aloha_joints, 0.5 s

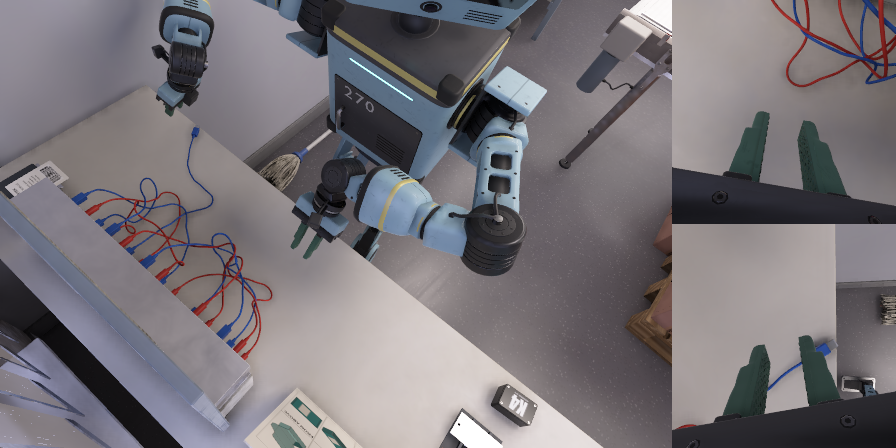R joints 123 79 -121 126 -112 91 -52, 358 -452 125, 7 -36 -93, -98 -18 0, 27. L joints 114 27 -109 122 -121 77 -79, 452 80 146, 50 -1 -86, -1 -100 0, 27. Torso joints 489. Base. Camera 819 304 1008, -47 -21 -86, -62 77 15
[1.995, 0.466, -1.902, 2.124, -2.112, 1.341, -1.374, 0.24, 2.150, 1.379, -2.110, 2.200, -1.950, 1.590, -0.909, 0.24, 0.489, 0.000, 0.000, 0.000]

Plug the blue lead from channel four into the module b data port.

[2.000, 0.468, -1.899, 2.127, -2.109, 1.344, -1.374, 0.24, 2.056, 1.185, -2.102, 2.025, -1.718, 1.711, -0.169, 0.24, 0.488, 0.000, 0.000, 0.000]
